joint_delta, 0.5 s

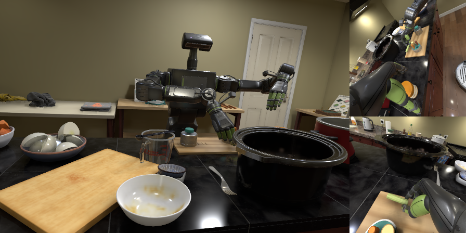R joints 83 21 -87 91 48 -62 94, 575 44 44, 5 42 -90, 99 -11 0, 6, tips 15 31 125, 15 60 126, 6 44 67, -10 41 60, -21 40 55. L joints 77 89 -54 111 114 -78 -25, 378 358 171, 0 0 -100, -64 77 0, 96, tips 15 12 123, 21 -106 124, 4 -106 125, -13 -107 122, -28 -104 102. Torso joints 472. Base. Camera 1348 -400 325, -95 23 -22, 21 97 8

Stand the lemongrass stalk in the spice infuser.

R568481492470600478382494t500506498i500495499m500500500r500500500l500500500 L502499501499501497501500 T498 B500500500
